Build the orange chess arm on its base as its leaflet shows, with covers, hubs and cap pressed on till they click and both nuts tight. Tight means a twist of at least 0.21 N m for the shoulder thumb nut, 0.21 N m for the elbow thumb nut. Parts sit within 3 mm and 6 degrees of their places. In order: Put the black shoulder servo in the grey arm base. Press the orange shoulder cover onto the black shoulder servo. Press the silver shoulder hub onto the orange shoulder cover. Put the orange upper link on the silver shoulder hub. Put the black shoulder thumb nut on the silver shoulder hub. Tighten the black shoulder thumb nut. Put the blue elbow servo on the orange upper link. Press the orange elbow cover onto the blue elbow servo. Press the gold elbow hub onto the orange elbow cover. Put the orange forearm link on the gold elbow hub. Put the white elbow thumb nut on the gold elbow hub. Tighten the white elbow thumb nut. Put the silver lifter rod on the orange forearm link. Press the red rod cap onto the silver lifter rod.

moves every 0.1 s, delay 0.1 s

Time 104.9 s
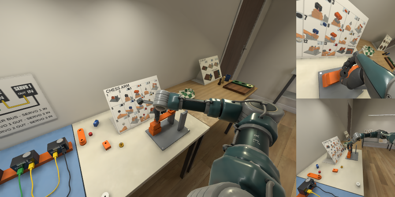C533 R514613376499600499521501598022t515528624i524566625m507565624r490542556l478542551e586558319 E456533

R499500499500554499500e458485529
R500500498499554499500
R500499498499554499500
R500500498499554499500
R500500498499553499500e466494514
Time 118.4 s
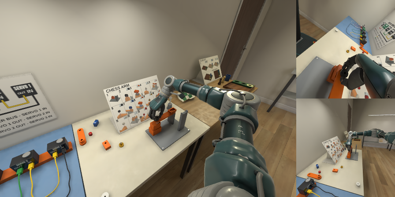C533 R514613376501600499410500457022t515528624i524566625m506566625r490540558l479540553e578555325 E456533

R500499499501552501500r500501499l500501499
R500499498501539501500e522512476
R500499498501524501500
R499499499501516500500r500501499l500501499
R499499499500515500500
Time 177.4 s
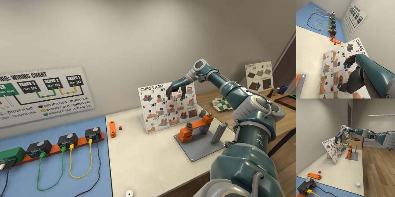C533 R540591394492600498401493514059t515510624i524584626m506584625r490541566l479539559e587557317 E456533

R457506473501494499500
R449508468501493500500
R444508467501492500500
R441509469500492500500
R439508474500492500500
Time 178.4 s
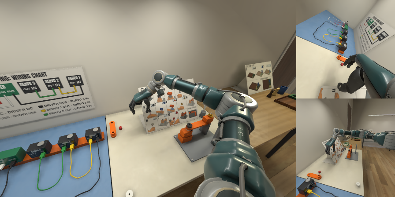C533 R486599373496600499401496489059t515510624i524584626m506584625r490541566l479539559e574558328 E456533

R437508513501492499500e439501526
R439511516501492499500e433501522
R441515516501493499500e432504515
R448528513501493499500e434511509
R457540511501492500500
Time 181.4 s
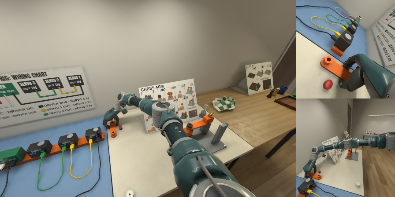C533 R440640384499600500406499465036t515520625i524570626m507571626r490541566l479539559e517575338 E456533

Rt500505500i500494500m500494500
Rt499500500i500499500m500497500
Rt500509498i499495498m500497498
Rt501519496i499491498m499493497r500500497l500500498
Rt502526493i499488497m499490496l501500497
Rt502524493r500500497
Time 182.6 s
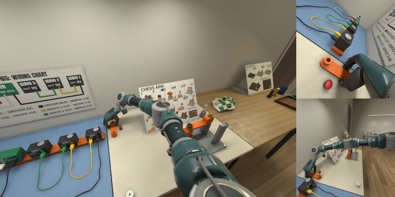C533 R440640384499600499406499465030t515522624i523567625m507567625r490540559l479540554e517574338 E456533

Re493489502
Re493489502
Rr499501499l500501499e493490501
Re491489501
hold
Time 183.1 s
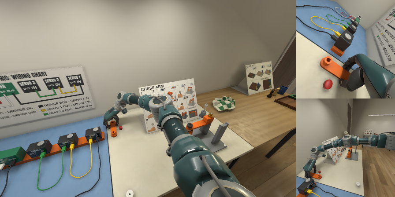C533 R440639384499600500406499466030t515522624i523567625m506567625r490542557l479541552e515568339 E456533

R500499499r500501499e491492499
Re489491499
R501499499
hold
hold
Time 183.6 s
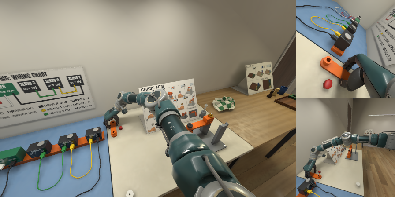C533 R440640384499600500406499466030t515522624i523567625m506567625r490543556l478542551e513563339 E456533

R501491498
R500480498
R500465498
R500455498
R500448498e514492502
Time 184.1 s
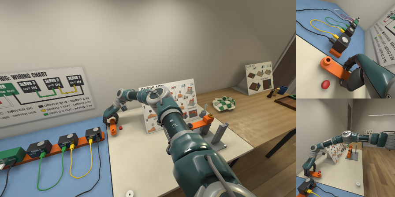C533 R440632384499600500406499466030t515522624i523567625m506567625r490543556l478542551e515558340 E456533

R500445498e512493501
R501445499
R499443498
R500444497
R500444498e494476496
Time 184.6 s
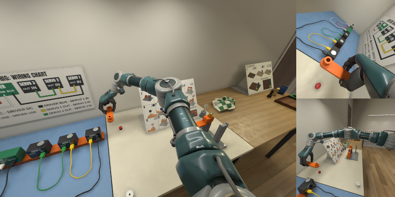C533 R440604384499600500406499465030t515522624i523567625m506567625r490543556l478542551e521549340 E456533

R500444498e489476496
R499444498e487478494
R500447498e484480494
R500452498
R501464498
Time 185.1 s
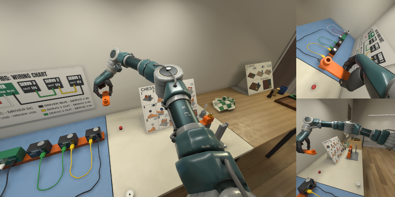C533 R440573384499600500406499465030t515522624i523567625m506567625r490543556l478542551e516535337 E456533

R500476498
R500489498
R500496498
hold
hold
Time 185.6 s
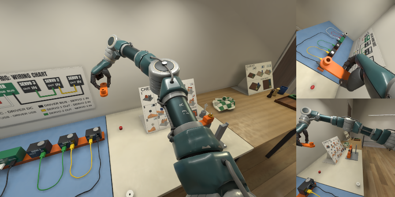C533 R440564384499600500406499465030t515522624i523567625m506567625r490543556l478542551e513532336 E456533

hold
Rt501524493
hold
R500500497
hold
hold
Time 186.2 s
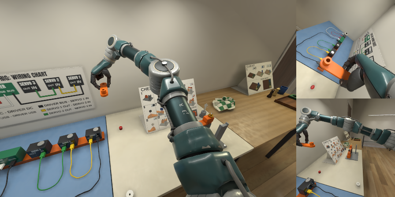C533 R440565384499600500406499465030t514522624i523567625m506567625r490543556l478542551e514532336 E456533

hold
B500499497
B499494487
B497487471
B495479456
R505499499 B494474444
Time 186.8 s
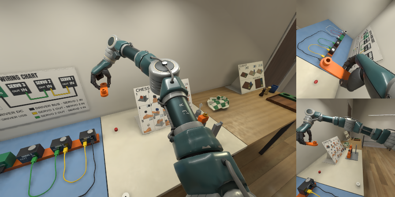C533 R440565385500600500406499465030t514522624i523567625m506567625r490543556l478542551e512532336 E456533

B493470435
B493467428
B492466425
B492466425
B492468429
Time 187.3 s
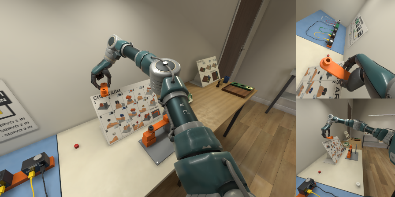C533 R440565384499600499406499465030t514522624i523567625m506567625r490543556l478542551e509532334 E456533

B493471436
B494475446
Rt503524494 B496480458
B498487472
B499494486
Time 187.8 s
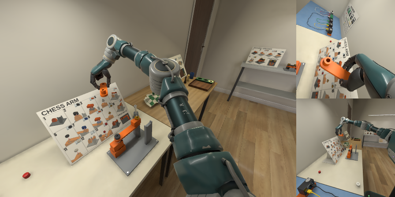C533 R439564384499600499406499465030t515522624i523567625m506567625r490543556l478542551e511532335 E456533

hold
hold
hold
hold
hold
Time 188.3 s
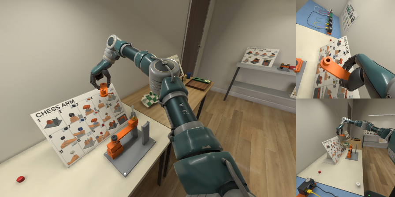C533 R440565384499600500406499465030t515522624i523567625m506567625r490543556l478542551e514532336 E456533

hold
hold
hold
R508504493500498500500
R517510489500494500500
R530518483500490500500
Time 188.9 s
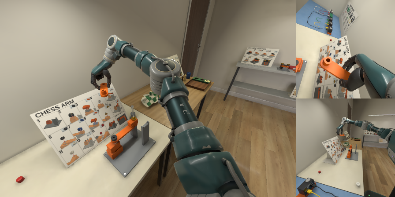C533 R441565384499600500407499464030t515522624i523567625m506567625r490543556l478542551e516533336 E456533

R539524477500487500500
R547529473500485500500e554513502
R550531471499483500500
R550532470499482500500
R550532471499482500500
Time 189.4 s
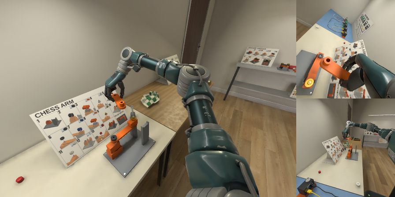C533 R464580371499600500420499440030t515522624i523567625m506567625r490543556l478542551e547541337 E456533

R547530472499484499500e539517492
R542527475499486499500e534513490
R531521481499489500500
R519515489499493500500
R508507495
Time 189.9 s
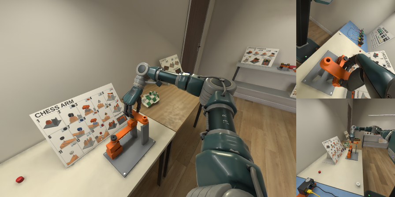C533 R484594360498600499437498423030t515522624i523567625m506567625r490543556l478542551e562548333 E456533

R502502497500499499500
hold
hold
hold
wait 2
R499499499
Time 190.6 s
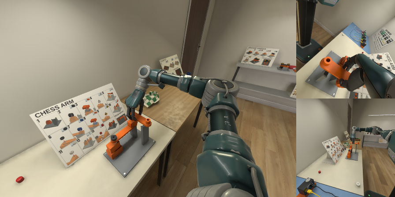C533 R486595359499600499438499422030t515522624i523567625m506567625r490543556l478542551e563548333 E456533

R499499500
hold
hold
hold
R502503499500500499500
R503507500
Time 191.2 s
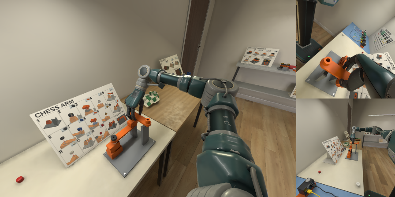C533 R486595360500600499438499422030t515522624i523567625m506567625r490543556l478542551e562548333 E456533

R503509500500500499500
R501508499
R500507499
R500506499
R500505499
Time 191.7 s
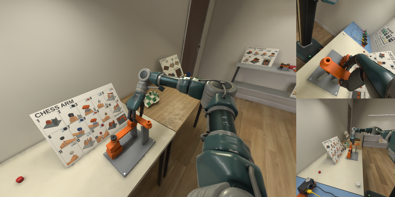C533 R487600360500600499438499422030t515522624i523567625m506567625r490543556l478542551e562549334 E456533

R500505498
hold
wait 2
Rt501513497i500494498m500495498
Rt501500500i500499500m500499500
R500499499t500499500i500501500m500501500
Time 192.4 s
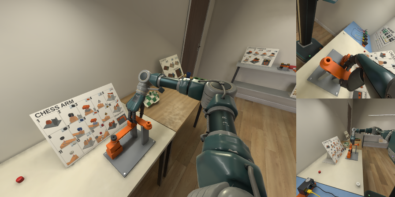C533 R487601360501600499438499422031t515521624i524568625m506568625r490543556l478542551e562550334 E456533

Rt500499500i499502500m500501500
Rt500499500i500502500m500502500
Rt500498500i500502500m500503500
Rt500493500i500509500m500509500r500500503l500499501
Rt500495500r500499504l501498505
Rt500497500i500506500r500498507l500499504
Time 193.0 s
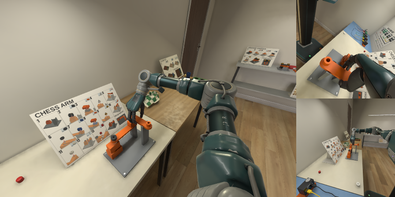C533 R487601360500600499438499422041t515517625i523573626m506573625r490543557l478541551e562550334 E456533

Rm500502500l500499503
Rt500501500r500501503l500500502
Rr500500502
Rr500500502l501500502
hold
Rr500499501l500500502
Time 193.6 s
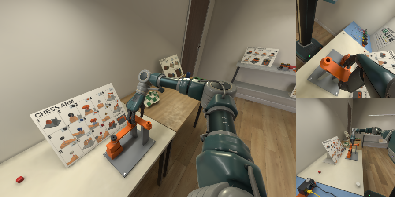C533 R487601360501600499438499422049t515515625i523579626m506579625r490541565l479540558e562550334 E456533

Rr500499501
R500498498
R500496498
R500490498l501499501
R500482499
R495477490
R487476475e502492498
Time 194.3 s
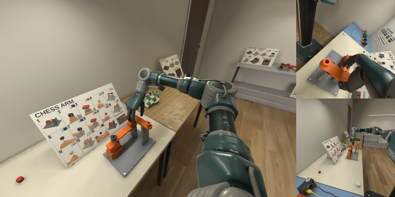C533 R486596360500600499438499422049t515515625i523579626m506579625r490540566l479539560e563548333 E456533

R479486459e503494498
R474504448e502499499
R472518443e498501501
R471522442
R470522441500500501500
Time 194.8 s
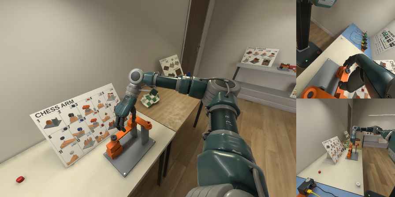C533 R476595340501600499438500421049t515515625i523579626m506579625r490540566l479539560e563547333 E456533

R470522441
R470522441e479497508
R470522441e471495509
R471522441e466496510
R471522441e457496509
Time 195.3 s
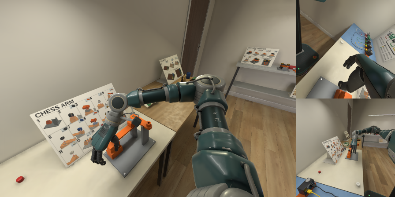C533 R459607307501600500438501422049t515515625i523579626m506579625r490540566l479539560e548545338 E456533

R470522441500500502500e450495507
R470522441e444495504
R470521441e436493499
R471522441e431492493
R470522441e426492485
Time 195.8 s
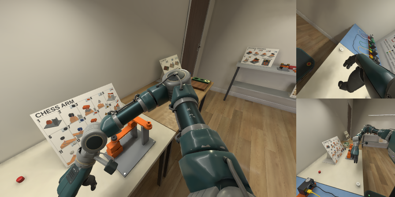C533 R445618280501600500438501422049t515515625i523579626m506579625r490540566l479539560e523542340 E456533

R470522441e425496478
R471521442e431504475
R474521445e440515474
R478517455e456524479
R484512468e474529488
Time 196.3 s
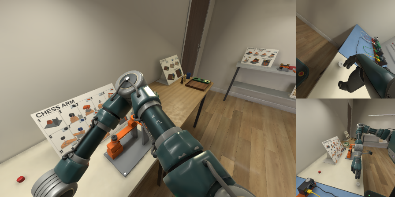C533 R431629251501600500438501422049t515515625i523579626m506579625r490540566l479539560e487542329 E456533

R490507482e489524497
R496503492e496514499
hold
hold
hold
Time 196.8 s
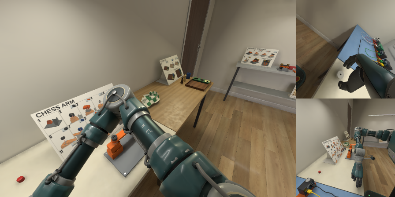C533 R427633242500600500438500422049t515515625i523579626m506579625r490540566l479539560e480551325 E456533

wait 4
R500501499
hold
hold
hold
R500505498t500505500i500495500m500495500
R501510498500499500500
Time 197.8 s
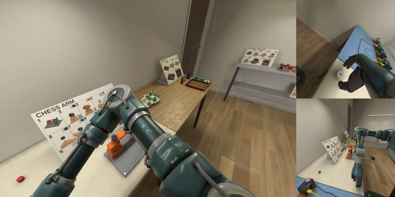C533 R426633242500600500437500422048t515515625i523579626m506579625r490540566l479539560e480552325 E456533

R501513498t500505500i500495500m500495500
R500513498t500505500i500494500m500495500
R500510498t500504500i500494500m500495500
R500506498t500505500i500494500m500495500
R500503499t500505500i500494500m500495500
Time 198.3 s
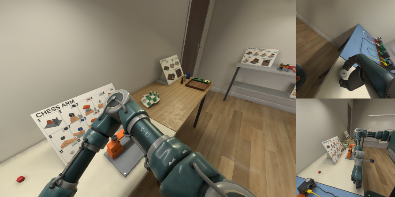C533 R427639242500600500438500421031t515523625i523569626m506570625r490540566l479539560e479556325 E456533

Rt500505500i500494500m500495500
Rt500502500i500496500m500495500
Rt500500499i500499500m500494500
Rt500507499i500496499m500498499l500500499
Rt501513497i499494498m500497498r500500497l500500498
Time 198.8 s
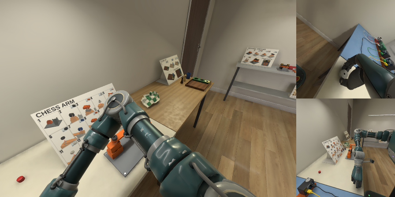C533 R427639242500600500438500421025t515524625i524565626m506564626r490540566l479539560e479556325 E456533

Rt501514497l501500497
Rt501513497i499493498m500495498r500500497
Rr500500497l501501497
Rr500500497
R501498499r500500497l500500498
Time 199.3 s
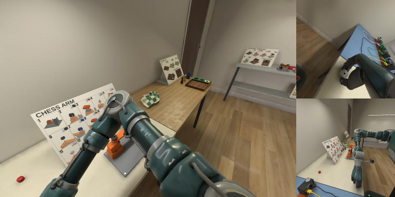C533 R427639242500600500438500421023t515527625i524564626m506564625r490540562l479539556e479556325 E456533

R501490501r500500497l500500498
R503481506
R510477522r500501498l500501498
R518477540
R524478553
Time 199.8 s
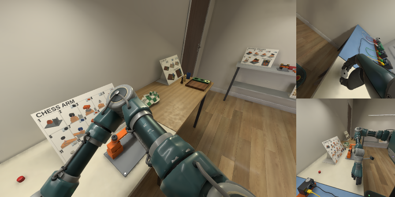C533 R430632249500600500438500421023t515527625i524564626m506564625r490540558l479540553e489547331 E456533

R526479558t501514497i499492498m500494498r500501499l500501499
R526479559500500500500t502516496i499491497m500493497
R526479558r499501499l500501499
R526479558r499501499e569506510
R526479559e562506503
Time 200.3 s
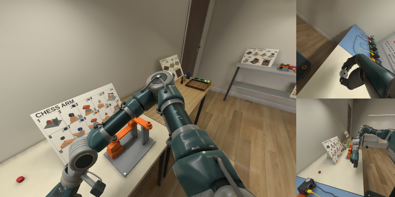C533 R443620279499600499438499421022t515527625i525563625m507564625r490541557l478541551e524545340 E456533

R525479559r500502499e557507499
R526479559e552508496
R526479559e544506494
R526479559e535503493
R526479560e530500492
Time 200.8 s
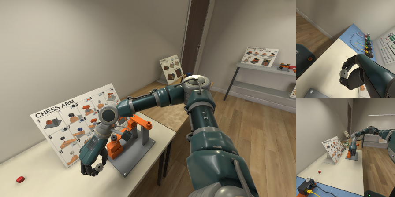C533 R454611307498600499438498421022t515527625i525563625m507564625r490543556l478542551e546548339 E456533

R526479560
R526478560
R526478559
R526479559e503498499
R526479559e496494501
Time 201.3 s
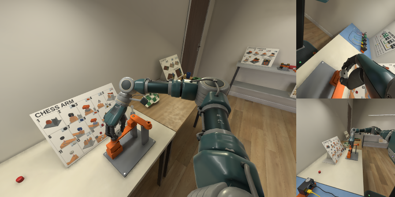C533 R469598342498600499439498421022t515527625i525563625m507564625r490543556l478542551e558548335 E456533

R525481556e492494502
R522486549e489497503
R515499532e491501503
R507511515e493503503
R502511504
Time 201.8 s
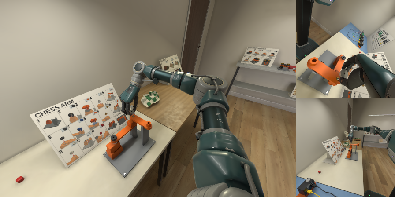C533 R480593365498600499439498421022t515527625i525563625m507564625r490543556l478542551e554547336 E456533

Rt502512497i498493498m499495498
hold
hold
R500500498m500496499
hold
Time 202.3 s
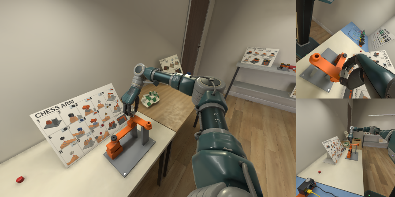C533 R480595366499600499439498421022t516526625i524564625m506564625r490543556l478542551e554547337 E456533

hold
hold
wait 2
R500498498
hold
hold
